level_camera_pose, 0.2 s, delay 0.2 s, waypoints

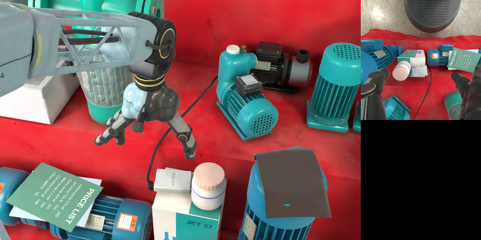R -58 637 628, 0 100 1, -96 0 26, 144, tips 0 -85 176, 30 121 161, 0 82 179, -30 121 161. Camera 906, 0 67 75, 100 0 0
R486659407500600501404500526144t500500500i500500500m500500500r500500500

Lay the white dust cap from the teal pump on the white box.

R490659417501600504406500535126t500509500i500504496m500489500r500504496
